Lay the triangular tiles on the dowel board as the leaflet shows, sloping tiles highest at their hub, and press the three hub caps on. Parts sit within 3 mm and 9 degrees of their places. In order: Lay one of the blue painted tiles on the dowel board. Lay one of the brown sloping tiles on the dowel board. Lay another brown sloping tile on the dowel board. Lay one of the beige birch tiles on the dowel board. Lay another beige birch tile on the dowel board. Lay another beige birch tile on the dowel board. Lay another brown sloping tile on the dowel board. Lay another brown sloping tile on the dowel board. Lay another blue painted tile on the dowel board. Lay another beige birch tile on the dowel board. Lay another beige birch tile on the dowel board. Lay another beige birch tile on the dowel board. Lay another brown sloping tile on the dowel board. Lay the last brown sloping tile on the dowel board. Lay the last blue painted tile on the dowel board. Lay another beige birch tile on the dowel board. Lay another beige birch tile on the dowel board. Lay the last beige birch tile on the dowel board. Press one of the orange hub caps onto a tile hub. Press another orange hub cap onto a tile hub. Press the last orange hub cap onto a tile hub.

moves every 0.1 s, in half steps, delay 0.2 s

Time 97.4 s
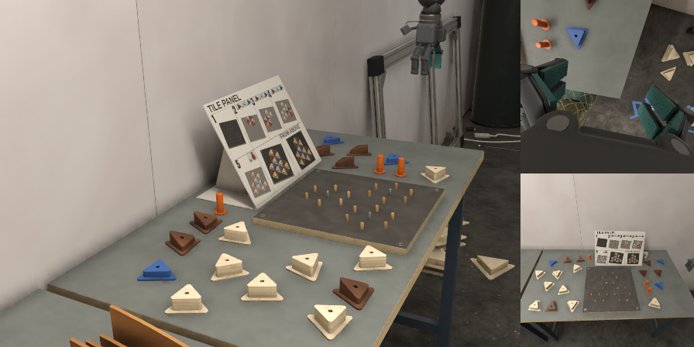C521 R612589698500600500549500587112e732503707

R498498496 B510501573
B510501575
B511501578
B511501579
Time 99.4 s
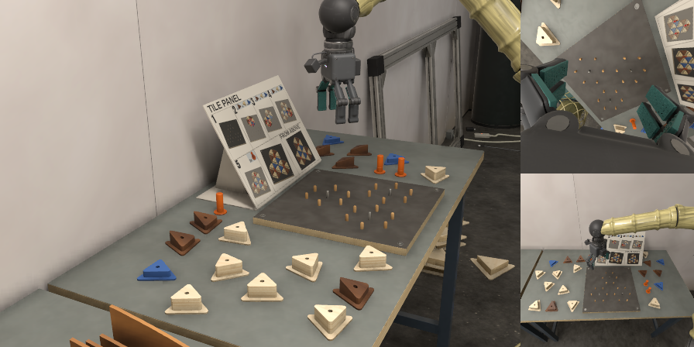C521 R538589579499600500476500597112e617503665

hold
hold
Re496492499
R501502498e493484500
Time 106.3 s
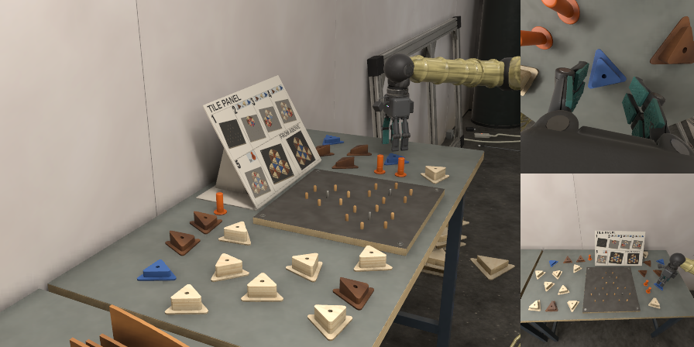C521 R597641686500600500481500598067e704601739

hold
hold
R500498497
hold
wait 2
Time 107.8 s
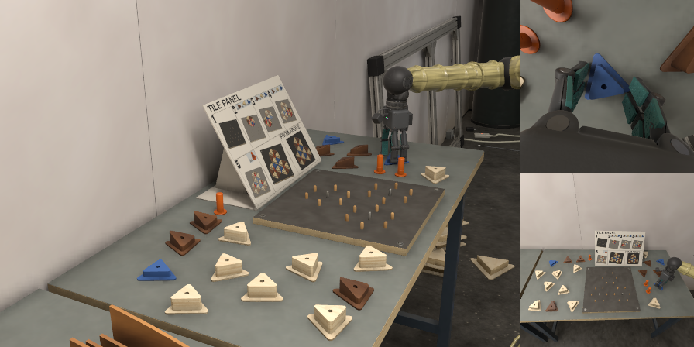C521 R597651685500600500481500598067e705601739

hold
hold
hold
hold
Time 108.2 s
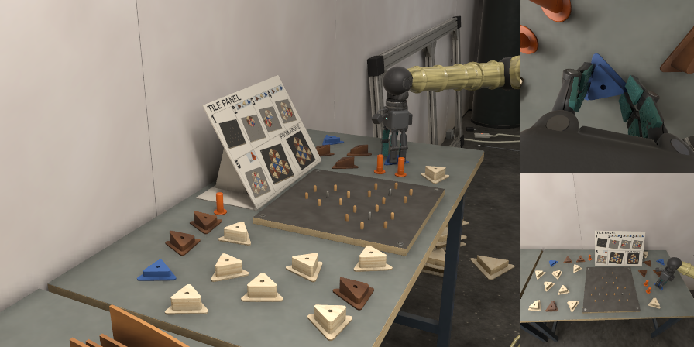C521 R597651686500600500481500598047e705601739

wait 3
R500474497500502500500e496506499
R497446493500506500500e486502500
R491426481500512500500e466490503
R481416464501518498500e444480509
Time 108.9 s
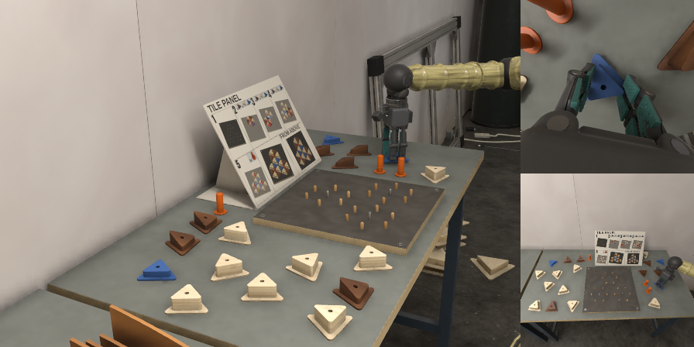C521 R596645685499600500483500599047e704601739

R468428445501520498500
R456446427501518498500
R451468416500518500500
R451482411499520502500
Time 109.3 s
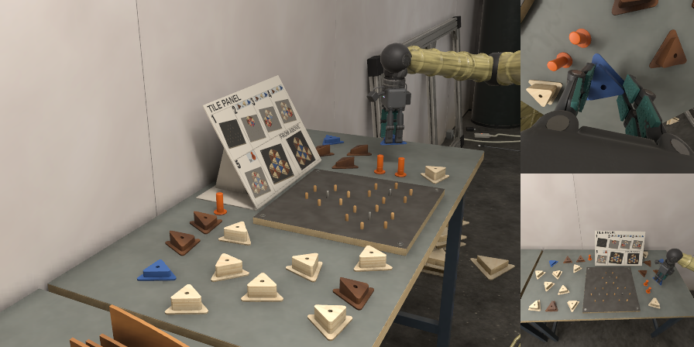C521 R588629672500600501499499600047e687594741

R449492410497520500500
R447498409497518500500
R447500409497518500500
R448500407497520500500
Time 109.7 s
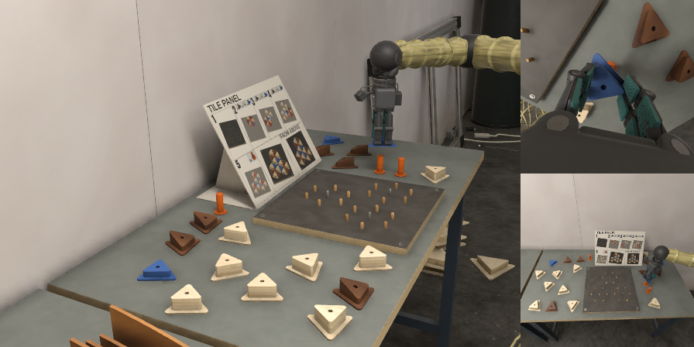C521 R578627655500600501512499599047e663577740

R447500409499520502500
R450500408499518502500
R449500410499518502500
R449502410497520500500
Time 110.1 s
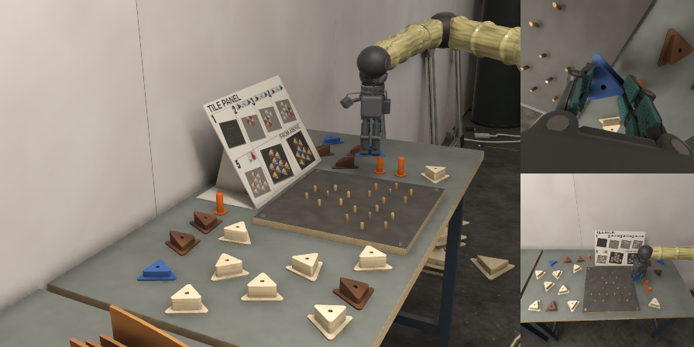C521 R565628632500600501528499596047e637559731

R447508409497520500500
R451516411499518502500e406458428
R457532423499518502500e420478436
R466542441499516502500
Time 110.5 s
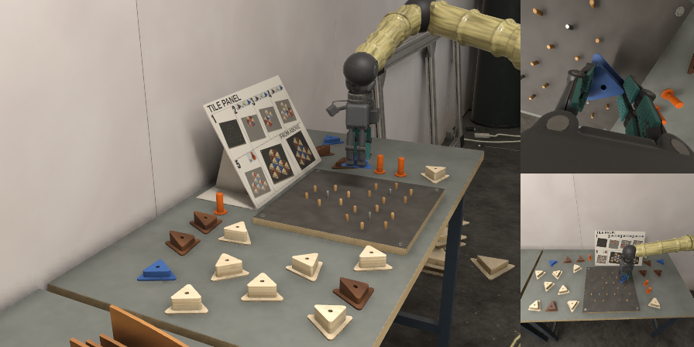C521 R554630613500600501542499591047e615546716

R480542466499510502500
R492534484
R498520496
R500506497
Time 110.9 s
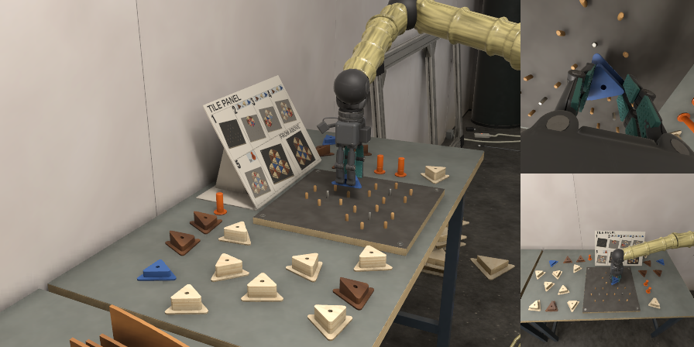C521 R550638606500600501547499588047e605545707

R501500498
hold
hold
hold
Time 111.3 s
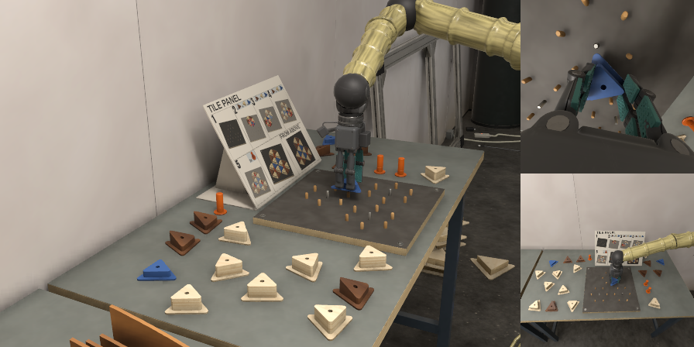C521 R550639606500600500547500588047e605545707

R500500500
hold
R502500501
hold
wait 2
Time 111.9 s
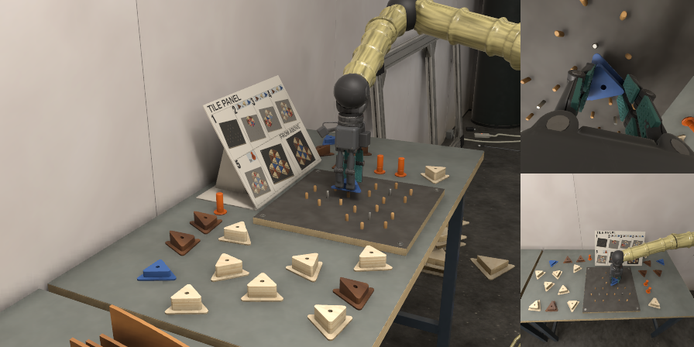C521 R550639606500600500547500588047e605545707

R500504497
R501510496
R501516498498500499500
R500518500
R500518500
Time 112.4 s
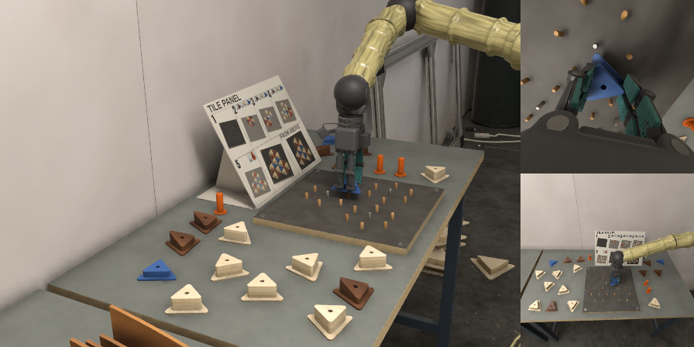C521 R550641606500600500547500588047e604546707

R501516498
R501514498e499508502
R501510498e499510502
R501506498
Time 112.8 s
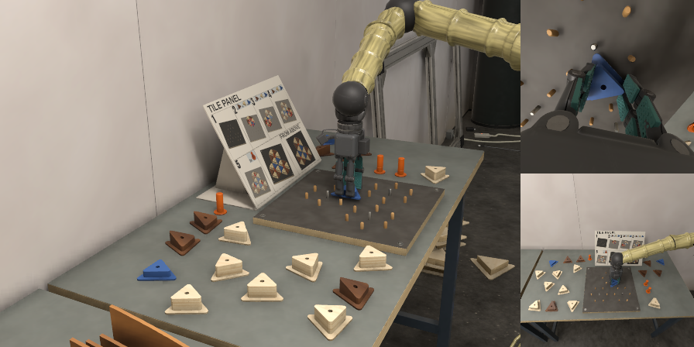C521 R550645606500600500547500588047e603547706

hold
hold
hold
hold
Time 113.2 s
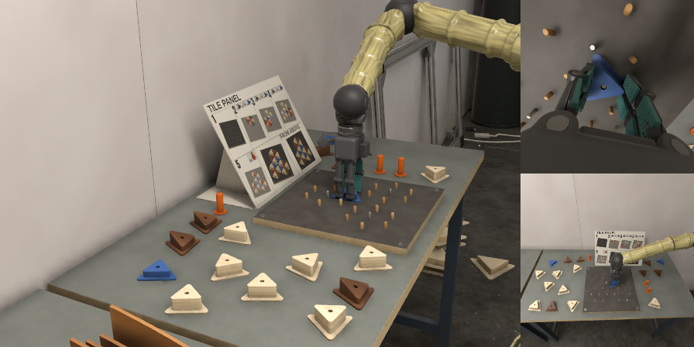C521 R550646606500600500547500588047e603548706

R501500498500500500510
R501500498500500500506
hold
hold
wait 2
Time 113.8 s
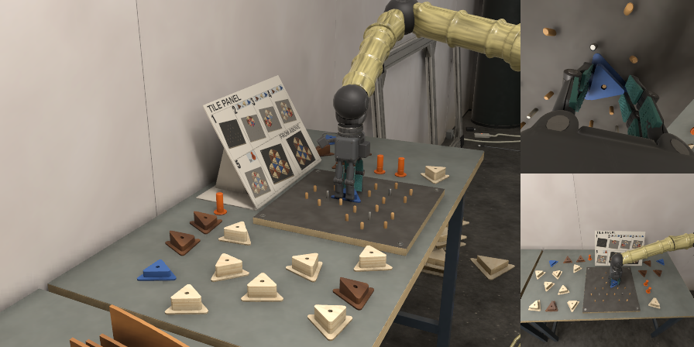C521 R550646606500600500547500588053e603548706

R500476500500502500500
R501452506500504500513
R504438530500510500500
R507438556500518500500e555502547
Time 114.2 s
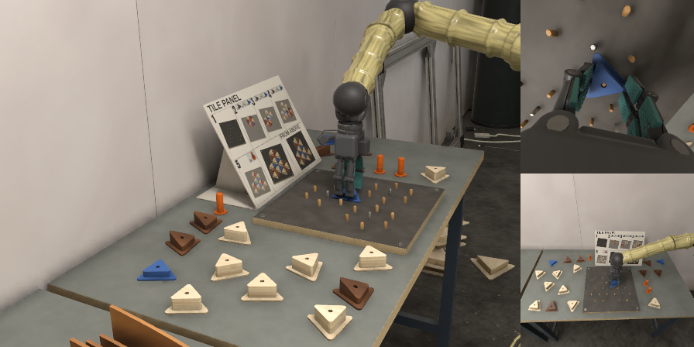C521 R551639607500600500549500587064e605546708

R506452578500520500500e569518559
R506474592500520500500e575530561
R505488597503520500500e576534559
R508496599503520500500e578542556
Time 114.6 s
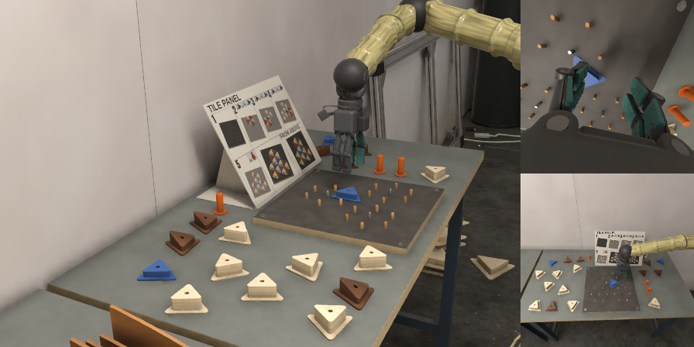C521 R552631626500600499562501578066e620549720

R510500600501522498500
R510500600501522498500
R508502599503520500500
R506502598502520501500
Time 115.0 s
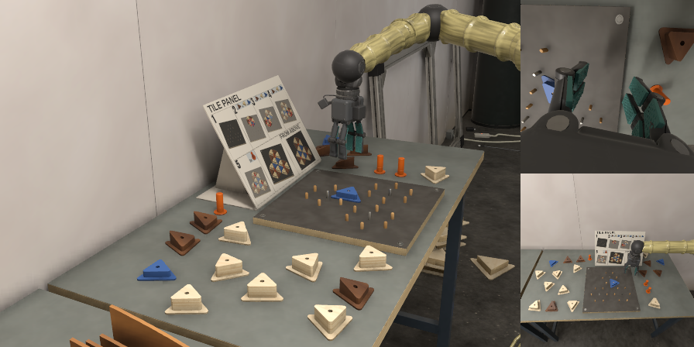C521 R554630645500600499572501569066e637559731

R506508598502520501500
R508516596503520500500
R507532583503518500500
R505542565503516500500
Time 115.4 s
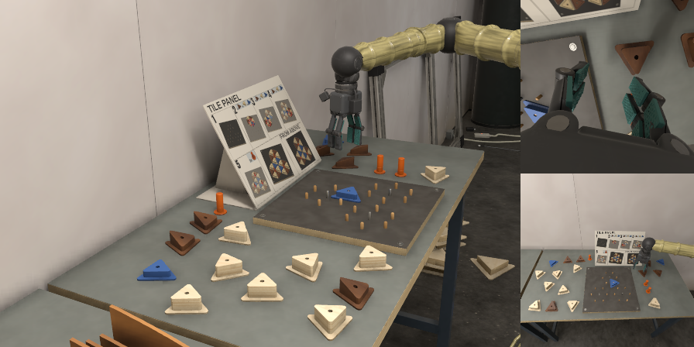C521 R555633669500600499583501556066e653570738

R504540540503510500500
R501534516502504501500
R500518503
hold
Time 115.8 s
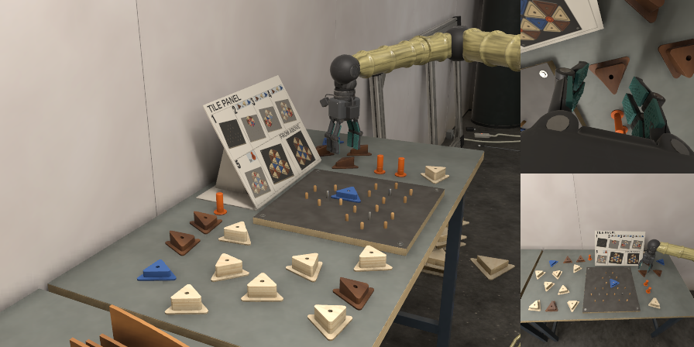C521 R556642677500600499586500550066e659575739

hold
R501498496
hold
hold
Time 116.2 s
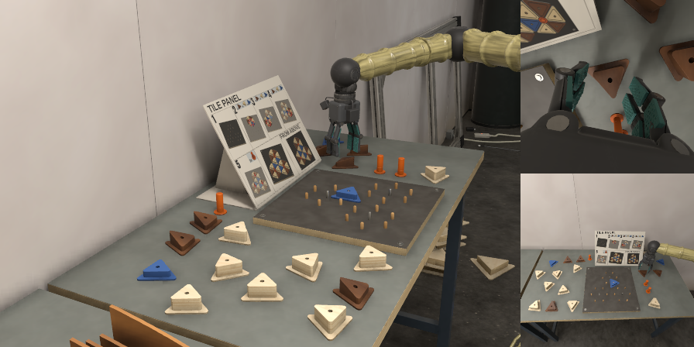C521 R556642676500600500586500551066e659575739

hold
R500500497
R498500499
hold
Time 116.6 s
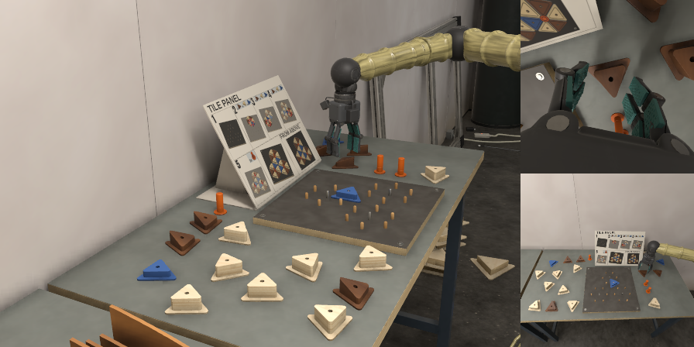C521 R556642676500600500586500551066e659575739

hold
hold
hold
hold
hold
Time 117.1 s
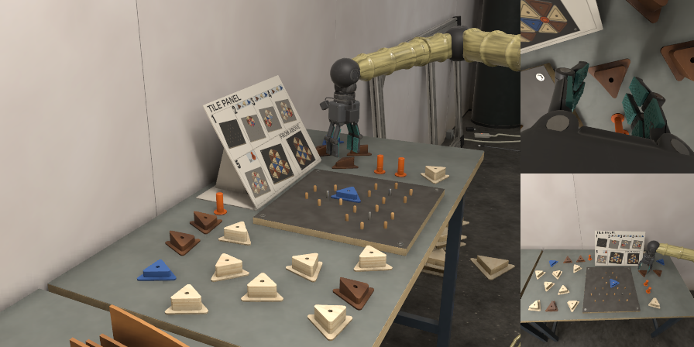C521 R556642676500600500586500551066e659575739

Re496490499
hold
Re496490499
hold
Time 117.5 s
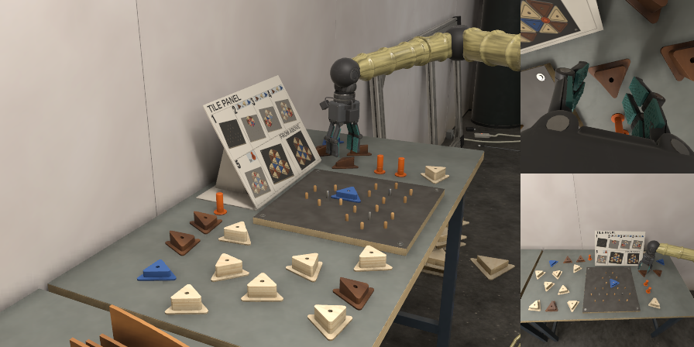C521 R556642676500600500586500551066e658574739

hold
hold
hold
R503498500
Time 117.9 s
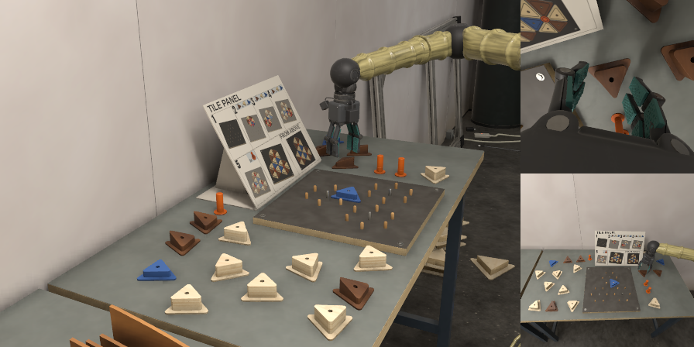C521 R556642676500600500586500551066e658573739

Re498488499
Re497488498
Re495484497
Re495486497
R498498499
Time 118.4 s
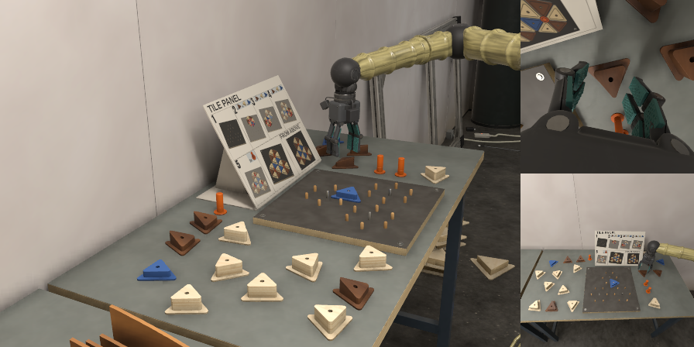C521 R556642676500600500586500551066e659573739

hold
hold
Re496490499
hold
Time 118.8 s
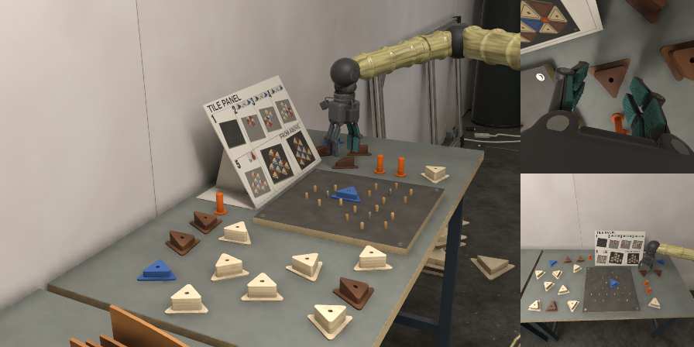C521 R556642676500600500586500551066e658573739

Re496490499
hold
hold
hold
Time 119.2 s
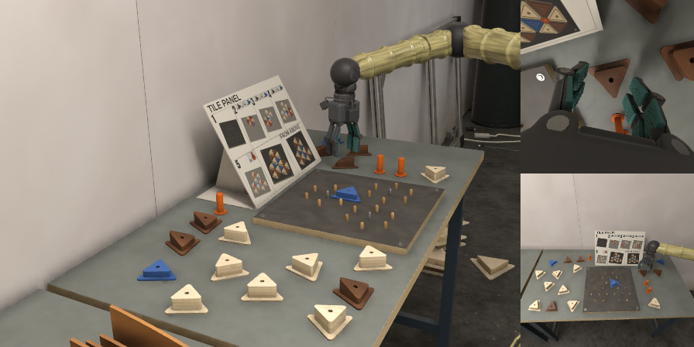C521 R556642676500600500586500551066e658571739

R500496500
hold
Re497492498
hold
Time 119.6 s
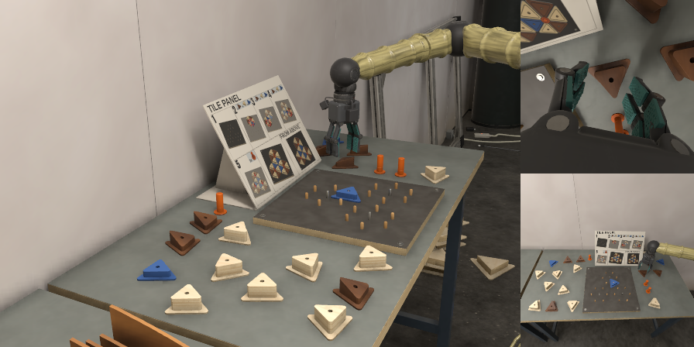C521 R556641676500600500586501551066e658571739

Re496492499
hold
hold
Re497492498
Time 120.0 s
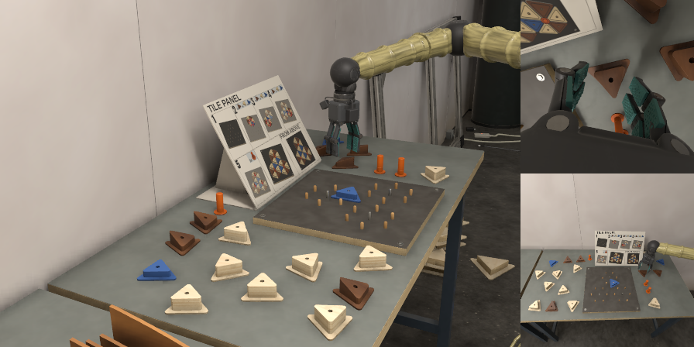C521 R556642676500600500586500551066e658570739

Re496486499
Re497492498
Re496488499
Re497492498
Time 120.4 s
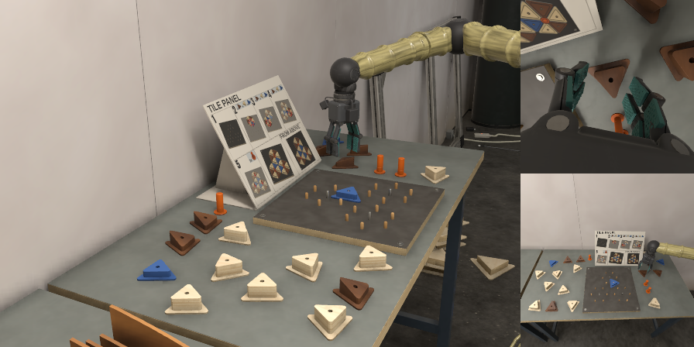C521 R556642676500600500586500551066e658569739

Re496488499
Re496490499
Re496492499
Re496492499
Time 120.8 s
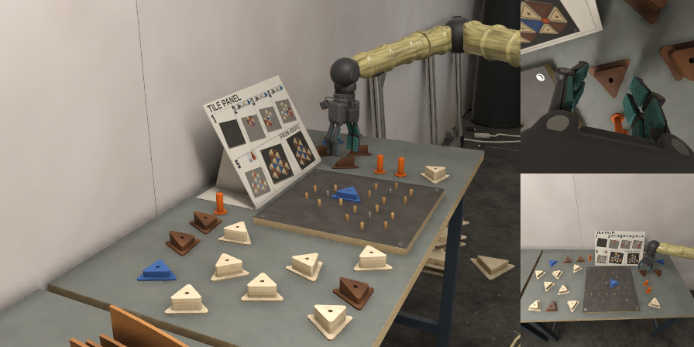C521 R556642676500600500586500551066e658568739

R501498498
Re496492499
Re495486497
R501500498501500498500
R500498497
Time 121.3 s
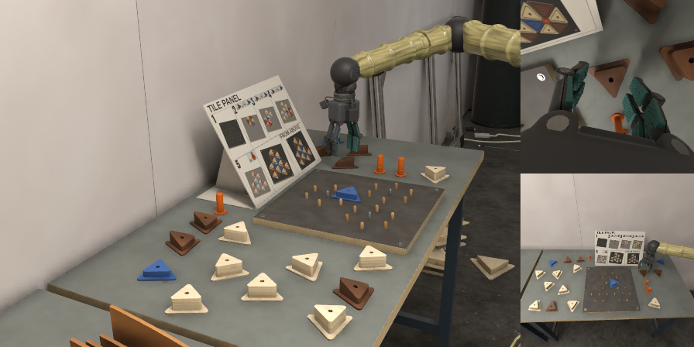C521 R556642676500600500586500551066e658567739

hold
hold
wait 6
R500516500
R502534501
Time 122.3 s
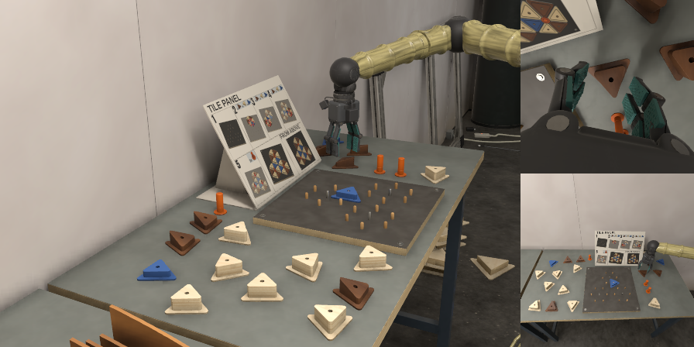C521 R556642676500600500586500551066e657568739

R502538501
R500530500
R500520500
R501512498
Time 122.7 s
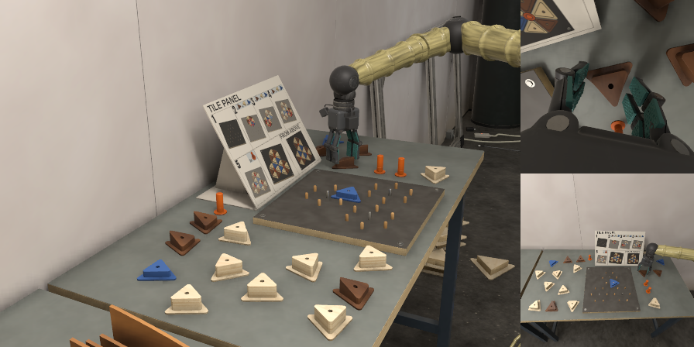C521 R556650676500600500586500551066e656569739

hold
hold
R501498498500500500468
hold
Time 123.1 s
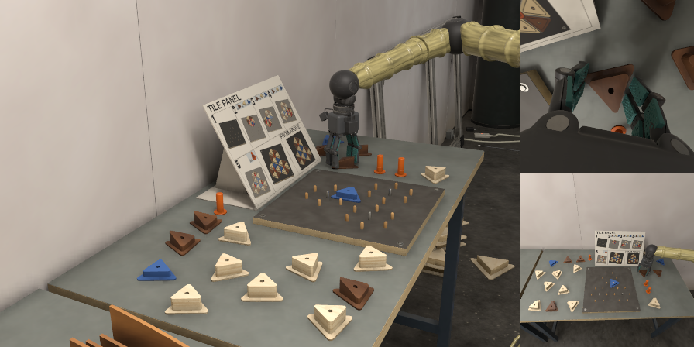C521 R556651676500600500586500551066e656569739

hold
hold
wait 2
R500474497500504500500
R497448493500508500500
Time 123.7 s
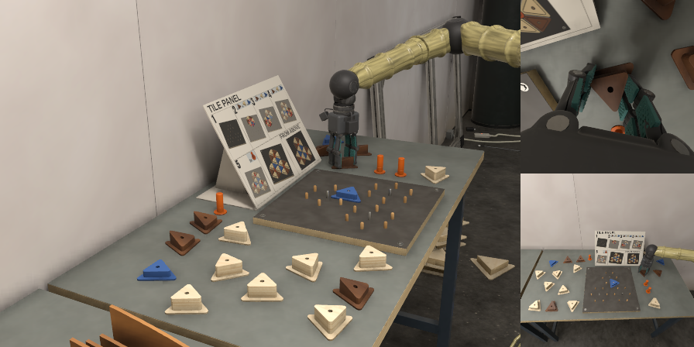C521 R556651676500600500586500551046e656569739

R492428480502512501500
R486418465502516501500
R475428443500518500500
R467448422500518497500
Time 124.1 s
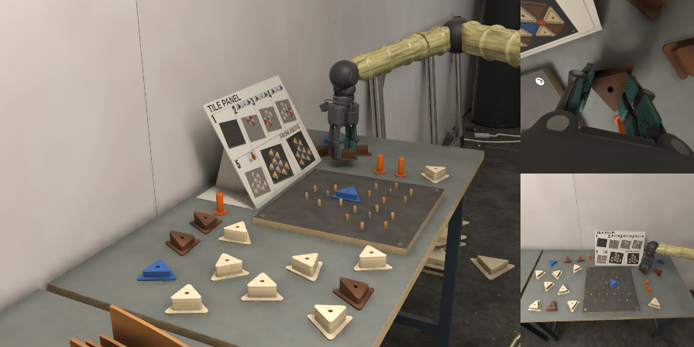C521 R554636673499600500591501543046e655569738

R459468412501518498500
R457484408500518500500e416542463
R460494408500518500500e417540461
R461500411500518500500e416536455
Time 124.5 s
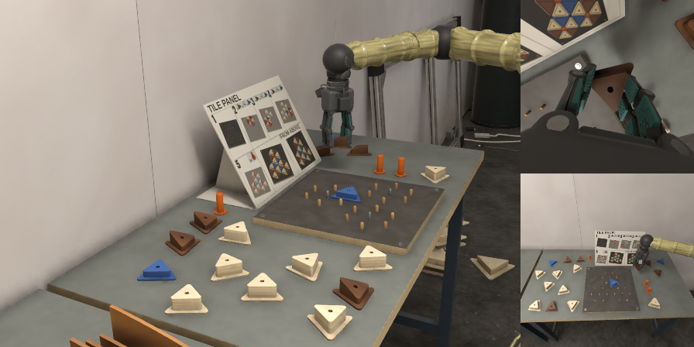C521 R545628654500600500596500530046e638576732

R456498407500518503500e419534452
R458502407500518500500e417536444
R461508406500518500500e421534442
R461518411500518503500e429532442
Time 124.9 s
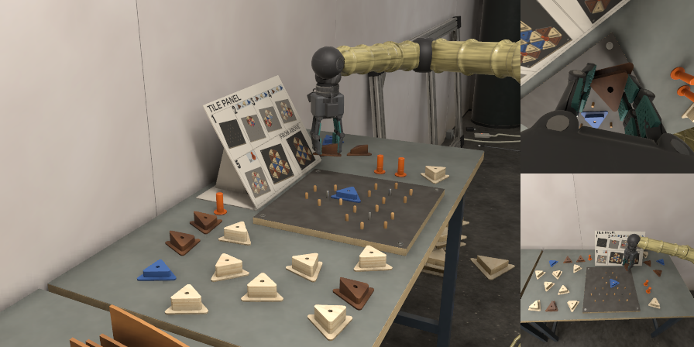C521 R536628634501600500599499516046e619584721

R466532424500518503500
R474542440499514502500
R487540464499508502500
R494532484
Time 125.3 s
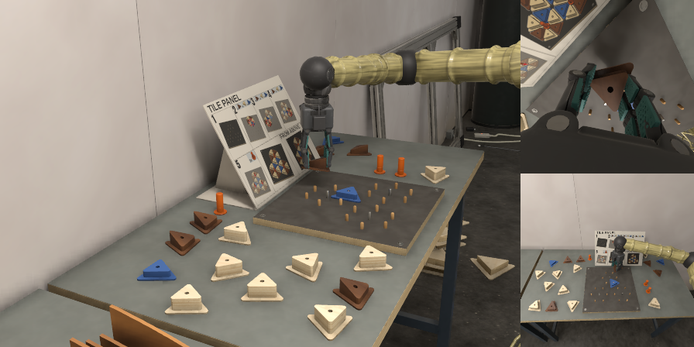C521 R529634619500600501600500504046e606590709

R498518496
hold
R502500501500502500500
hold
